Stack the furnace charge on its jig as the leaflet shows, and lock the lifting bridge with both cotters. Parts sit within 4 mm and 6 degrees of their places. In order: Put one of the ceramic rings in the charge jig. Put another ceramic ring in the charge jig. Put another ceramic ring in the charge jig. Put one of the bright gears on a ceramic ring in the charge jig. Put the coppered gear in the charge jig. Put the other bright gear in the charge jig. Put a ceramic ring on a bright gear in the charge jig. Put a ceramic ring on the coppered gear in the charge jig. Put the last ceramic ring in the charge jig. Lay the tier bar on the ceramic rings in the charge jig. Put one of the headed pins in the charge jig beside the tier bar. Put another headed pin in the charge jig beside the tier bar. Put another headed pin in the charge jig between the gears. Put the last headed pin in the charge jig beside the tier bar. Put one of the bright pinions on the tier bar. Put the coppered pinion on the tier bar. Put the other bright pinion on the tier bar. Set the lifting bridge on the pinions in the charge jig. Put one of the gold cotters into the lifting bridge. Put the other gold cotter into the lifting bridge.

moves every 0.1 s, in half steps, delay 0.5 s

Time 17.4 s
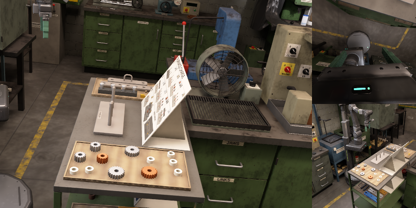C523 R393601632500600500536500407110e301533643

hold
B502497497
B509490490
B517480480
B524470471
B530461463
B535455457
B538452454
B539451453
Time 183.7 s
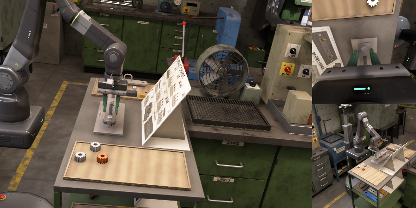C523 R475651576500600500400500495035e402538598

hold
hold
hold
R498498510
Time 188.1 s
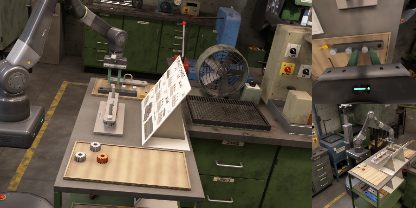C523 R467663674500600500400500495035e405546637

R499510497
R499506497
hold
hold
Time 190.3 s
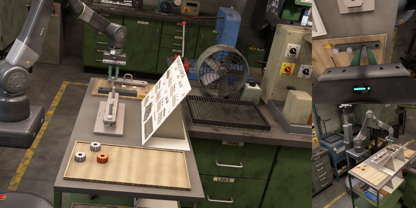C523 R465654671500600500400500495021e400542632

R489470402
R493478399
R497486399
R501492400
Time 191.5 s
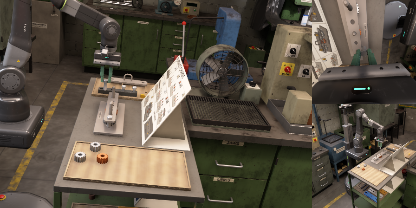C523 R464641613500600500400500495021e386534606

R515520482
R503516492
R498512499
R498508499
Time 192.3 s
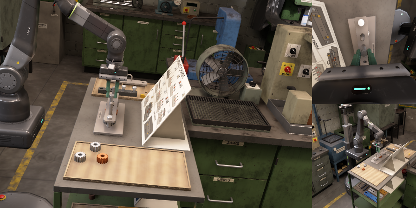C523 R473648595500600500400500495021e397536604

hold
R499500504
hold
hold
R498498499
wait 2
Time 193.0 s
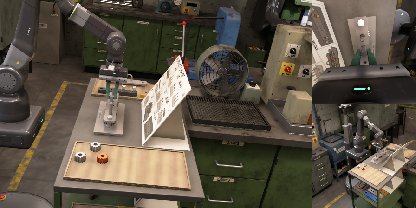C523 R473649595500600500400500495021e398536604

hold
R500502500
R502504501
R502506501
R500506500
R501508498
R501508498
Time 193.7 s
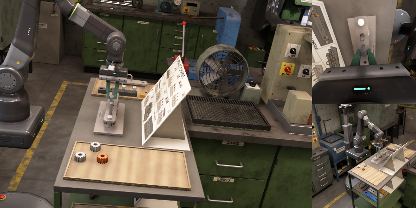C523 R473649596500600500400500495021e398537604

R500508500
R497510501
R497510501
R500512500
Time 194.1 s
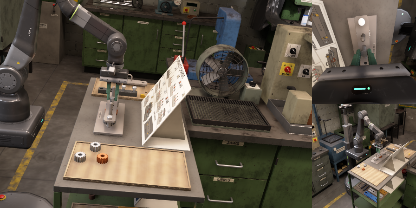C523 R474651596500600500400500495021e400537604

R500514500
R498516499
R497518501
R497520501
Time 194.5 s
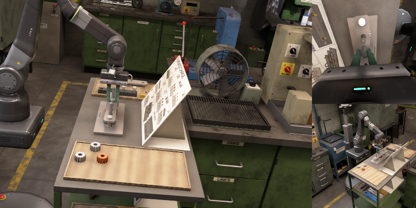C523 R474653596500600500400500495021e401538605

R498520499
R500518500
R498514499
R498508499
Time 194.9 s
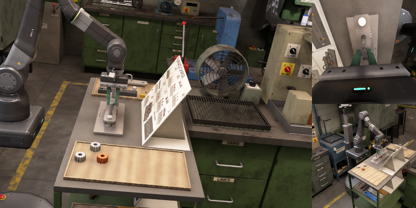C523 R474657596500600500400500495021e404538605

R498504499
R497502501
hold
hold
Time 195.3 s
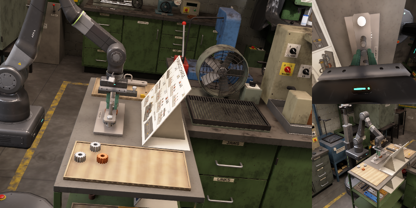C523 R474661596500600500400500495021e406540605

R498502499500500500514
hold
hold
hold
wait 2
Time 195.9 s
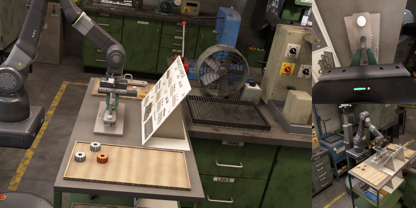C523 R474662596501600499400501495021e407540605

R497494501
R497488501
R497478501
R497466501
R497454501
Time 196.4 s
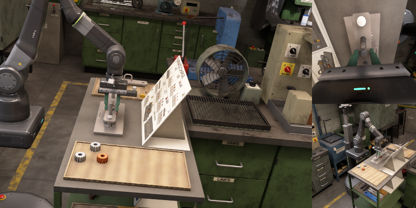C523 R474662596500600499400500495035e407540605

R498442506
R499442508
R498450510
R499462508
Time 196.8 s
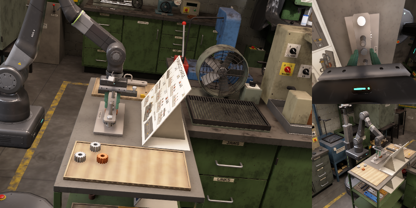C523 R474658596500600499400500495035e404538605

R499476508
R500486506
hold
hold
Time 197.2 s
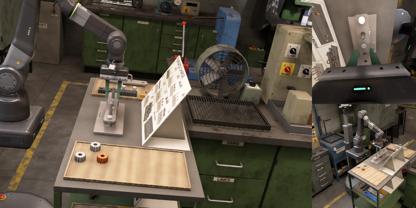C523 R474646597501600499400501495035e396536605

hold
hold
R498500510
R500502523
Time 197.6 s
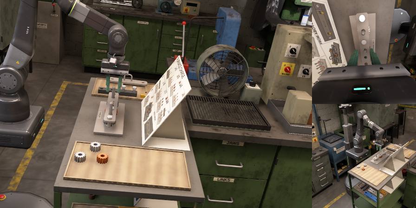C523 R474642599500600499400500495035e395536605

R500502540
R503500556
R504500574
R506502588
R506502594
R505502596
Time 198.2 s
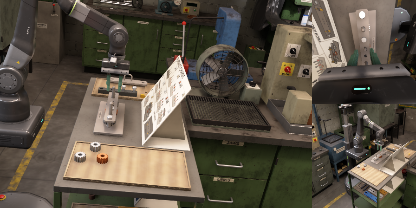C523 R474643604500600499400500495035e395536606

R503506595
R501512594
R501518594
R505524596
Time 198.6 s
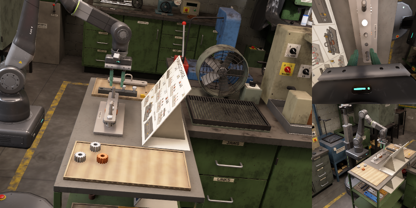C523 R476643622500600499400500495035e397537612

R505530596
R506532594
R505532589
R504534581
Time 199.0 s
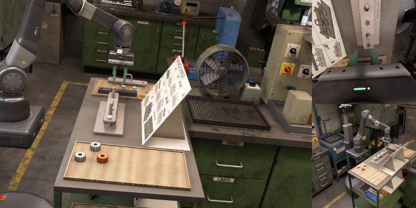C523 R476646643500600499400500495035e401539620

R503534561
R504532542
R504526525
R502522511
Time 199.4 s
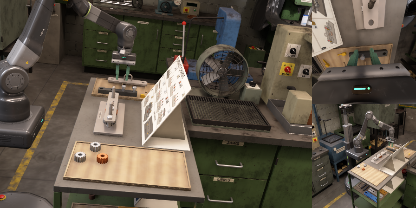C523 R478653664500600499400500495035e407544631

R501516503
R501510498
R499504497
hold
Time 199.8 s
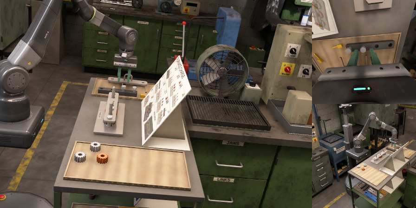C523 R479660675500600499400500495035e412549639

hold
hold
hold
hold
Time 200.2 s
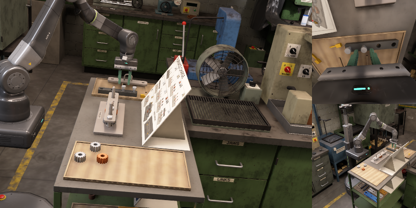C523 R480663675500600499400500495035e413550640

R498498495
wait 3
R499500497
R499502497
R499508497
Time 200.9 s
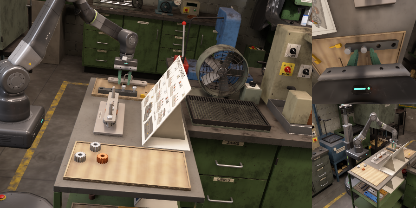C523 R480663675500600499400500495035e413550640

R499510497
R499512497
R499512497
R498508499
R498502499
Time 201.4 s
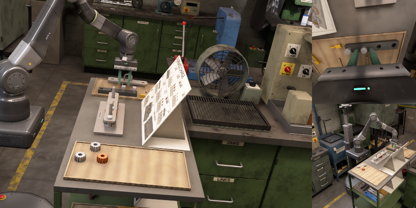C523 R480664675500600499400500495035e414551640

R499500497
R499498497500500500477
hold
hold
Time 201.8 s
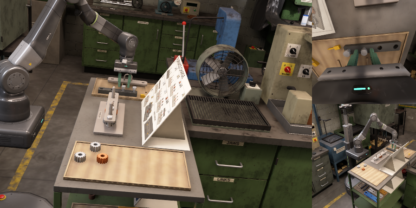C523 R480667675500600499400500495035e415552641

hold
hold
hold
hold
hold
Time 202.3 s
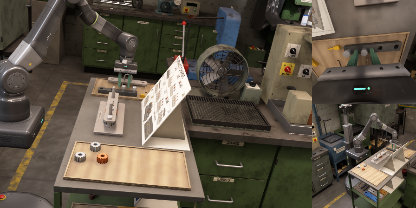C523 R480667675500600499400500495029e415552641

R499494497
R501486498
R499476497
R497466497
R498456493
R499450487
R499448474
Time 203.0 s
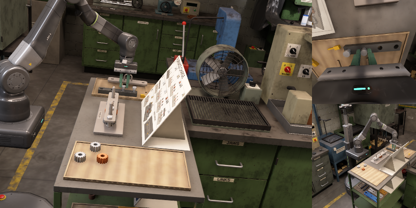C523 R480667675500600499400500495021e415552641

R498448459
R499448440
R497452427
R495458415
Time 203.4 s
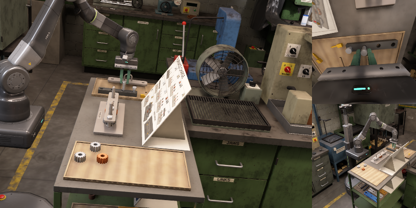C523 R480659674500600499400500495021e411548638

R491466409500500500500
R486478405
R484488405
R483494406
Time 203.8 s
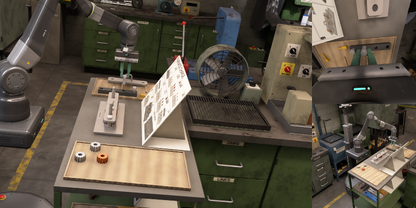C523 R480648664500600500400500495021e406543629

R482498410
R482506417
R481514425
R485520441
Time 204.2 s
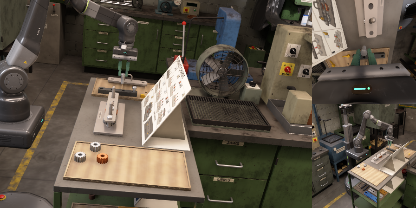C523 R478642644500600500400500495021e400539618

R490520458
R494518476
R497516490
R499512497
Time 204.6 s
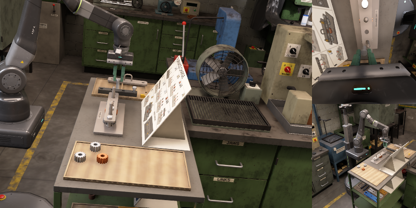C523 R475643625500600500400500495021e396536612

R499508497
hold
hold
hold
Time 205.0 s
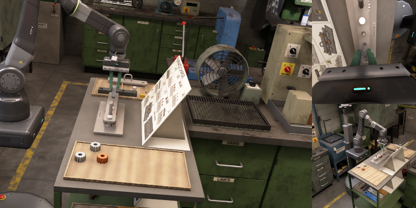C523 R473647618500600500400500495021e397537610

hold
hold
R497498501
hold
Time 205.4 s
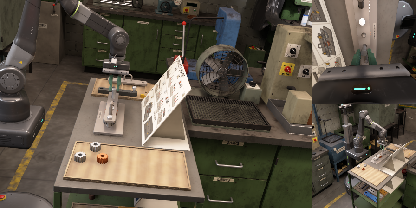C523 R473649617500600500400500495021e397537611

R497500501
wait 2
R498500499
R497502497
R494504498
R496506499
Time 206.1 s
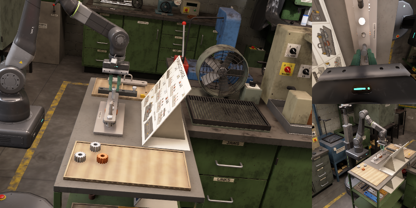C523 R473649618500600500400500495021e397537611

R498508499
R498510499
R496510499
R496510499
R498512499
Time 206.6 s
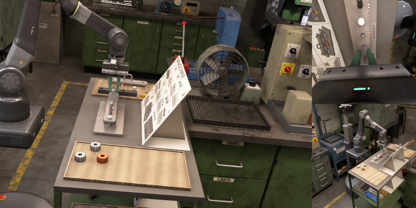C523 R472650617500600500400500495021e398537611

R498514499
R498516499
R498518499
R498520499
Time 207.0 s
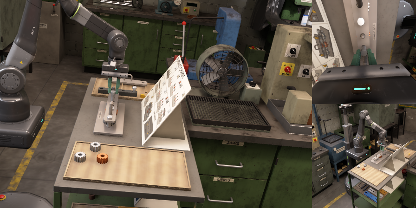C523 R472653617500600500400500495021e399537611

R498520499
R498520499
R498516499
R498508499
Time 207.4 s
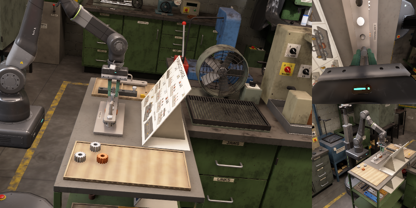C523 R472657617500600500400500495021e401538612

R498504499
hold
hold
R497500501500500500515
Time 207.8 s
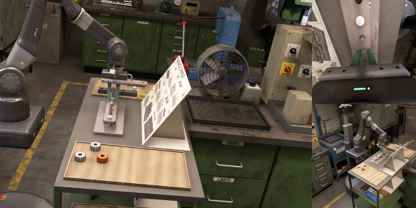C523 R472661617500600500400500495021e404539613

R497500501500500500514
R498500499
hold
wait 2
R498498499
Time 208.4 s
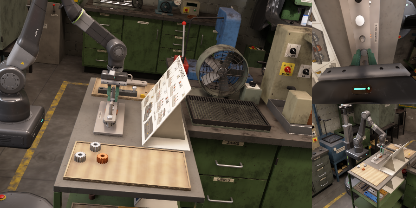C523 R472662617500600499400500495021e405539613

R498492499
R496484499
R496474499
R496464500
R496452505
R497446509
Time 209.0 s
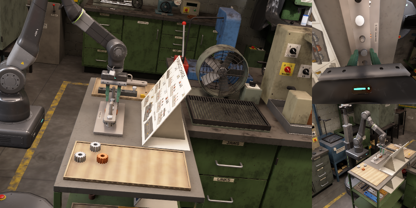C523 R472662617500600499400500495035e404539613

R500448513
R500458513
R500470513
R500482511
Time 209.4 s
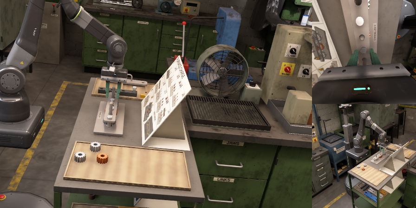C523 R472655617500600500400500495035e399537611

R500490506
hold
hold
hold
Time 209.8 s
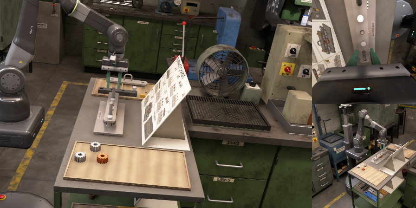C523 R472645620501600500400501495035e394536611

R502498505
R505498515
R512500532
R519500547
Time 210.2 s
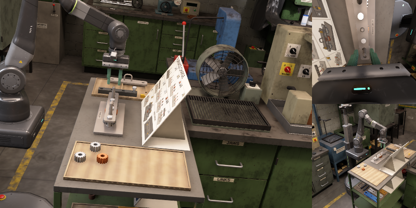C523 R472643621500600499400500495035e394536611

R526498563
R528498574
R528504581
R527508583
R530516581
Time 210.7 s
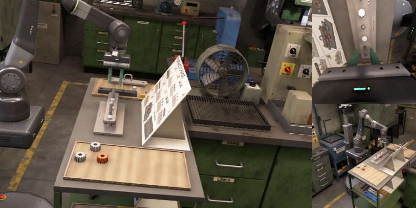C523 R474643627500600499400500495035e397537613

R533522578
R532528576
R529530572
R527532565
